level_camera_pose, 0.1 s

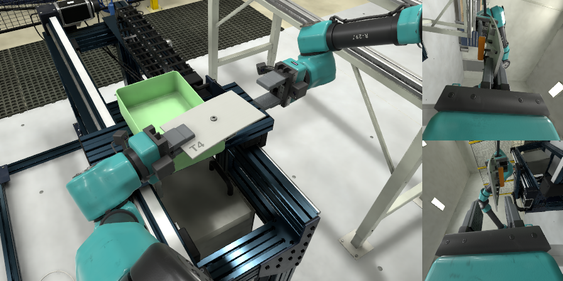R 119 472 595, -78 -7 -62, -5 100 -4, 44. L -51 468 459, 78 -7 63, -6 -100 -4, 4. Camera 695, 0 72 69, 100 0 0
R530618399422493438495600496044 L487617365578493563494400496004

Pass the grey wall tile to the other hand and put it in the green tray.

R529618398 L487617365578493563494400495000
